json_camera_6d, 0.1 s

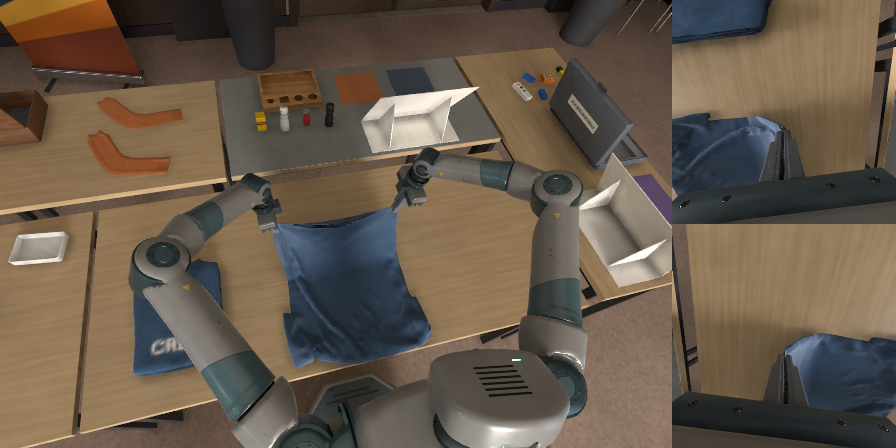R 210 -56 1266, -22 48 85, 24 87 -43, 3. L -201 15 1189, 6 42 91, -23 -88 42, 3. Base. Camera 1253, 7 -50 -86
{"right": {"position": [0.210, -0.056, 1.266], "rotation": [0.945, -0.107, 0.308, 0.238, 0.873, -0.425], "gripper": 0.003}, "left": {"position": [-0.201, 0.015, 1.189], "rotation": [-0.970, 0.238, -0.044, -0.234, -0.877, 0.420], "gripper": 0.003}, "base": [0.000, 0.000, 0.000]}

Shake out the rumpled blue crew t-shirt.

{"right": {"position": [0.216, -0.037, 1.256], "rotation": [0.945, -0.107, 0.309, 0.239, 0.870, -0.431], "gripper": 0.000}, "left": {"position": [-0.196, 0.033, 1.179], "rotation": [-0.970, 0.240, -0.043, -0.235, -0.875, 0.424], "gripper": 0.003}, "base": [0.014, 0.001, 0.002]}
